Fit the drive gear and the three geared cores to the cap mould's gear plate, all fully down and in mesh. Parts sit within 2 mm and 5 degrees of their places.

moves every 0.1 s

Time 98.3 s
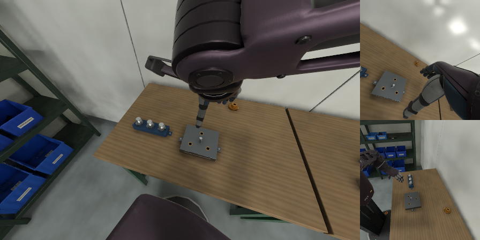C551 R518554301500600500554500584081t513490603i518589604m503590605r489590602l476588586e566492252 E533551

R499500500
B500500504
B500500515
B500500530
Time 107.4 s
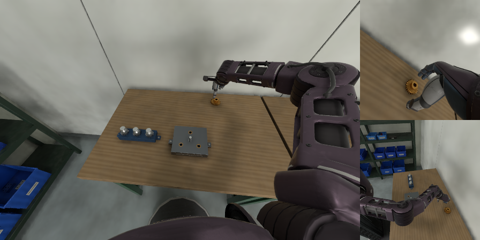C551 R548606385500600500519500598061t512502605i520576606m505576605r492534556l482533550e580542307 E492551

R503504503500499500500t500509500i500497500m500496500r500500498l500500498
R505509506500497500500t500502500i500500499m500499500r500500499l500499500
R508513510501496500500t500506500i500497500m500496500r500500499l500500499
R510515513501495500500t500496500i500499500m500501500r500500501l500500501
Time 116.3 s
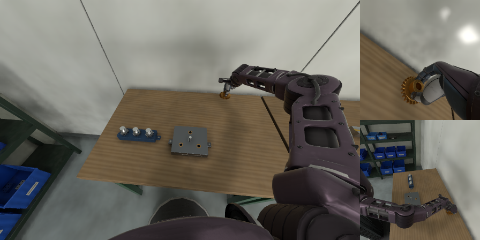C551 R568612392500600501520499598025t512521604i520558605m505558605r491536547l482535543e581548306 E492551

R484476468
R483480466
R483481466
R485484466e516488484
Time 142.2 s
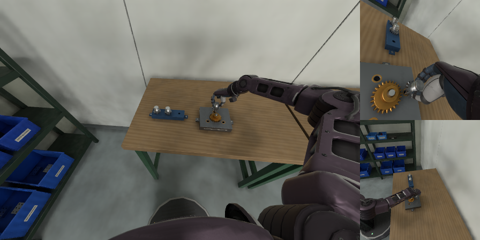C551 R551616370500600500431500572019t513522604i520555605m506554605r492536547l482535543e594553297 E492551

R499502498
R499502499
R499502499
R499502499
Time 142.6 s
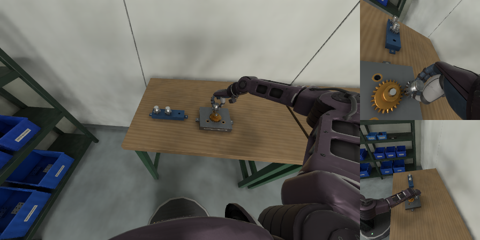C551 R551618370500600500431500572019t513522604i520555605m506554605r492536547l482535543e594553297 E492551

R499502499
R499502499
R499502499
R499502499
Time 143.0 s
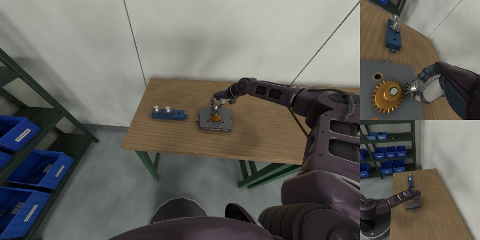C551 R551619370500600500431500572019t513522604i520555605m506554605r492536547l482535543e594554297 E492551

R499502499
R499502499
R499502499
R499502499
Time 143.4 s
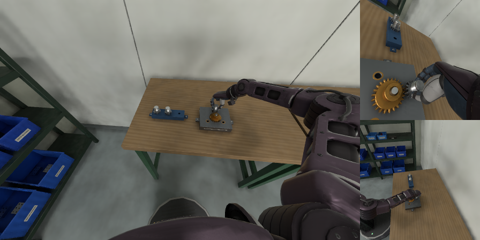C551 R551621370500600500431500572019t513522604i520555605m506554605r492536547l482535543e593555298 E492551

R499502499
R499502499
R500502499
R500502499
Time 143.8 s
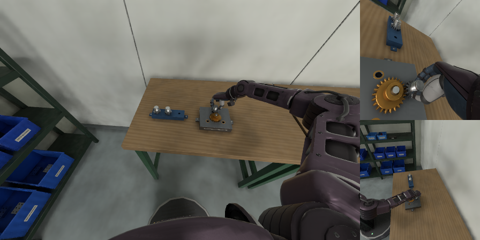C551 R551622370500600500431500572019t513522604i520555605m506554605r492536547l482535543e593556298 E492551

R499503499
R499503499
R499502499
R499501499
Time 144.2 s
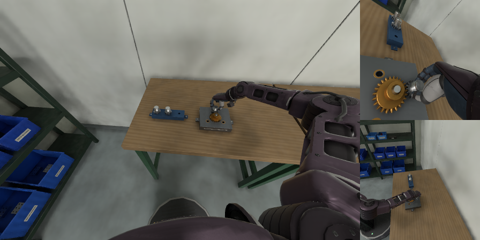C551 R551623370500600500431500572019t513522604i520555605m506553605r492536547l482535543e593556298 E492551

R499502499
hold
R499499499t503524492i499487496m499491497
hold
hold
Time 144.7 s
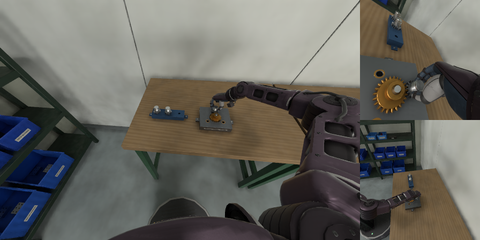C551 R551623370500600500431500572019t513522604i521554605m505553605r492536547l482535543e593556298 E492551

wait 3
Rt503522493m500492497
R499500500
R499501500t503520493i497488496
Ri497489496m500493497
R499502499
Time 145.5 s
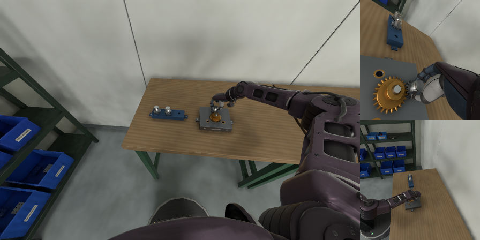C551 R551623371500600500431500572019t513522604i520554605m505553605r492536547l482535543e593557298 E492551

Rt503522492i498488495m500492497
Rt503525491i498487495m500491497
R500501499500500500500t503526490i498486495
Rt503527490i497485495m499490496
R499502499
Rt503526490
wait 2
R499499500
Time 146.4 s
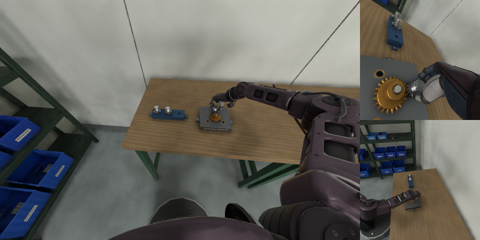C551 R551623370500600500431500572019t513522604i519555605m504553605r492536547l482535543e593557298 E492551

hold
hold
hold
R499499499
hold
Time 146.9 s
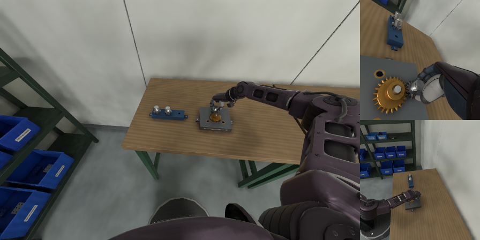C551 R551623370500600500431500572019t513522604i519555605m504553605r492536547l482535543e593557298 E492551

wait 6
Rt502523492i499487496m500492497
Rt501511497i499494498m500496498
Rt500499500i500501500m500501500
Rt500497500i499503500m500503500
Rt500496500i500504500m500504500
Rt500490500i500511500m500512500r500499502l500499502
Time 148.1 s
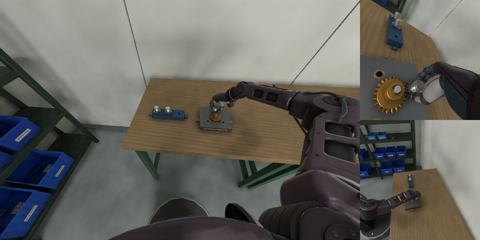C551 R551623370500600500431500572026t513518604i519559605m504557605r492536547l482535543e593557298 E492551

Rt500492500i500509500m501511500r500498505l500499504
Rt500495500i500506500r500500504l500499503
Rr500499503l501498503
Rr500500502l501499504
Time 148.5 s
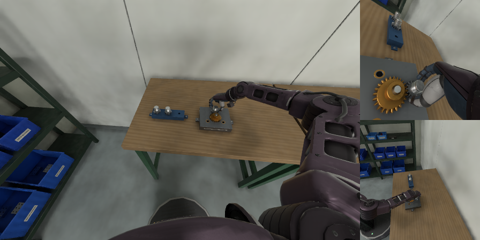C551 R551623370500600500431500572042t513512604i519566605m505567605r492534551l482533547e593557298 E492551

hold
Rr500500502
hold
Rr500500502
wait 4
R500496500
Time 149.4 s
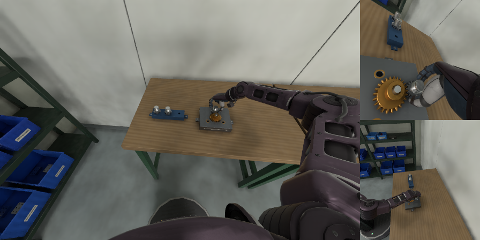C551 R551623370500600500431500572042t513512604i519566605m505567605r492534555l482533550e593557298 E492551

R500492500
R499488499
R497486498
R494483498500502500500
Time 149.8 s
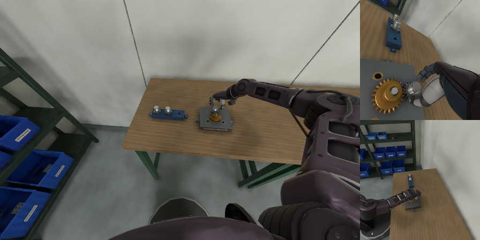C551 R551619370500600500431500572042t513512604i519566605m505567605r492534555l482533550e594555297 E492551

R489482499500504500500
R482485498500505500500
R477489498500505500500
R473492499500506500500
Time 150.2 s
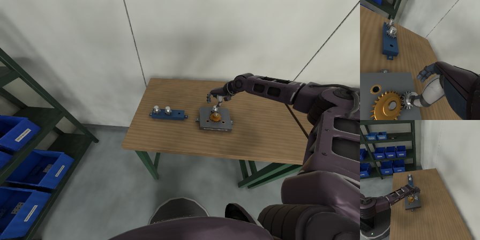C551 R545614370500600500435500576042t513512604i519566605m505567605r492534555l482533550e593551298 E492551

R470493500500506500500e487489511
R466495499500507500500e484486512
R463495499500507500500e481488514
R461496499500508500500
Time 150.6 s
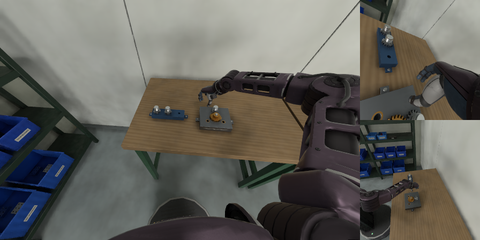C551 R532611370500600500443500582042t513512604i519566605m505567605r492534555l482533550e586546303 E492551

R461497500500509500500
R459499500501509500500
R458500500501509500500
R458502498500509500500
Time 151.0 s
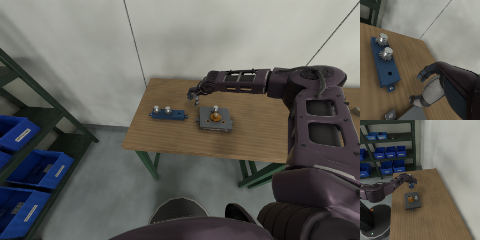C551 R516611371500600500453500588042t513512604i519566605m505567605r492534555l482533550e576545309 E492551

R459502498500508500500
R461503498500508500500e468500513
R462503498500508500500
R464503498500508500500
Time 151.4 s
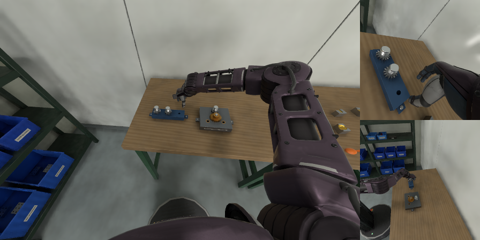C551 R500612370500600500464500593042t513512604i519566605m505567605r492534555l482533550e563545315 E492551

R466504498501507500500
R470505499501506500500
R475507498500505500500
R480508498500505500500
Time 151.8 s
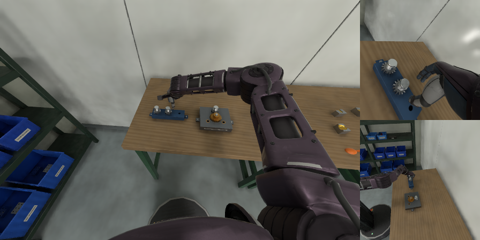C551 R488615370500600500472500596042t513512604i519566605m505567605r492534555l482533550e552548317 E492551

R485509499500504500500
R490507499
R494504499501501500500
R497501499501501500500
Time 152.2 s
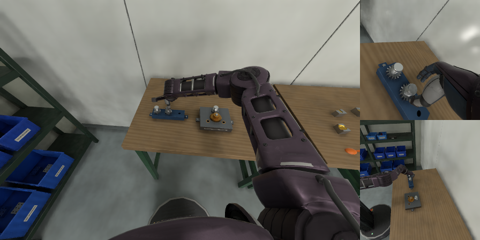C551 R484618370500600500476500597042t513512604i519566605m505567605r492534555l482533550e547550318 E492551

hold
hold
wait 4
R499500498
R499501498
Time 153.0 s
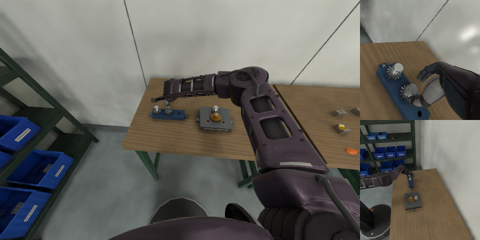C551 R484618370500600500477500597042t513512604i519566605m505567605r492534555l482533550e547551318 E492551

R499503497
R499505498
R500506498e499501500
R500506498e499501500
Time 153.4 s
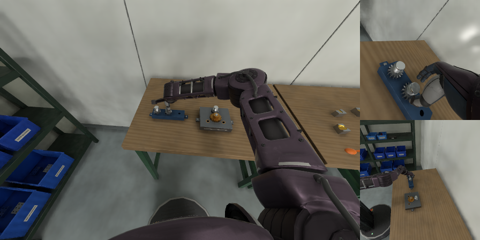C551 R484621369500600500477500597042t513512604i519566605m505567605r492534555l482533550e547552318 E492551

R499506498e498501500
R499506498
R499505498
R499505498
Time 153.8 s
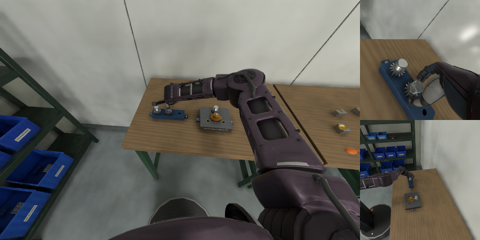C551 R484623369500600500477500597042t513512604i519566605m505567605r492534555l482533550e546552318 E492551

R499504498
R499502499
hold
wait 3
Rt500508500i500492500m500492500
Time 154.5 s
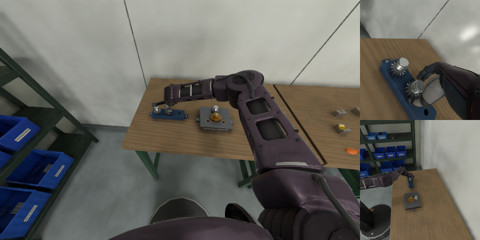C551 R484623369500600500477500597042t513512604i519566605m505567605r492534555l482533550e546553318 E492551

Rt500512500i500488500m500489500
Rt500512500i500488500m500489500
Rt500503500i500499500m500498500
Rt500507498i500498499m500498499
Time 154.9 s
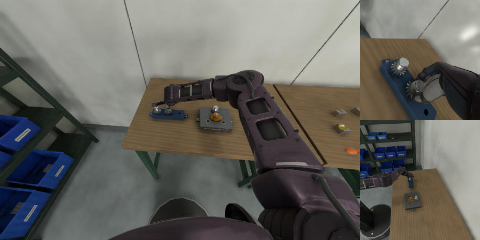C551 R484623369500600500477500597023t513521605i520556606m505556605r492534555l482533550e546553318 E492551

Rt502518494i499492497m500494497r500500498l500500498
Rt503527489i498486495m500489495
Rr500500498l501500498
Rt503526490i498485496m500488496r500500498l501500498
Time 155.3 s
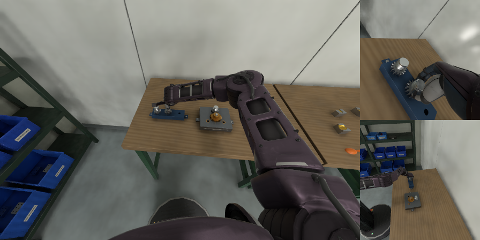C551 R484624369500600500477500597019t513524604i519556605m505555604r492534553l482533548e546553318 E492551

Ri499485495r500500498
Rt502525490m499489496r500500498l500500498
Rt501518494i499490497m499493497r499500498l500500498
Rr499500498
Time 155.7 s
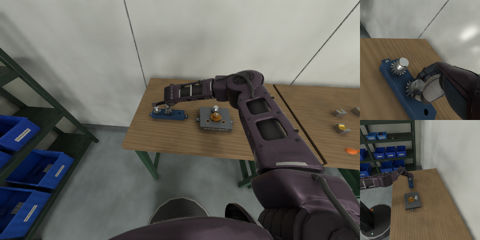C551 R484624369500600500477500597019t513523604i521555605m505554604r492534551l483533546e546553318 E492551

Rt502519494r500500498l500501498
Rr500501498
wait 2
R499498499
R499497499r500501499l500501499
